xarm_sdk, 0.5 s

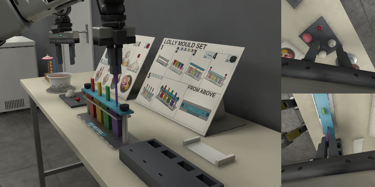R 396 -58 214, 1 0 -100, 100 -4 1, 7. L 396 361 182, 0 -1 -100, -61 79 -1, 46. Base. Camera 12 -776 374, 53 80 -27, 84 -55 -1
right.set_servo_cartesian([396.2, -58.1, 214.3, 179.7, 0.0, 87.5])
right.set_gripper_position(52)
left.set_servo_cartesian([395.9, 360.9, 181.8, -179.7, -0.1, -142.6])
left.set_gripper_position(353)
base.move(0.0, 0.0, 0.0)

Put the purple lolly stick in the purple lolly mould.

right.set_servo_cartesian([397.2, -59.4, 203.8, 180.2, -0.3, 87.4])
right.set_gripper_position(0)
left.set_servo_cartesian([396.0, 360.7, 181.8, -179.7, -0.1, -142.6])
base.move(0.1, 0.0, 0.0)
